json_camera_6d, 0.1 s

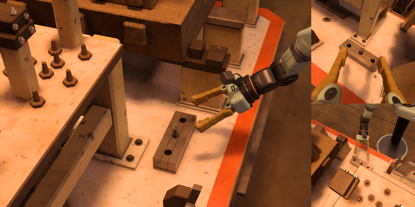R 109 23 1175, -83 43 35, -4 -68 73, 80. Camera 934, -3 -74 -68
{"arm": {"position": [0.109, 0.023, 1.175], "rotation": [-0.552, -0.594, -0.585, -0.042, -0.681, 0.731], "gripper": 0.080}}

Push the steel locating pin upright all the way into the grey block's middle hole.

{"arm": {"position": [0.122, 0.010, 1.163], "rotation": [-0.552, -0.594, -0.585, -0.048, -0.678, 0.734], "gripper": 0.097}}
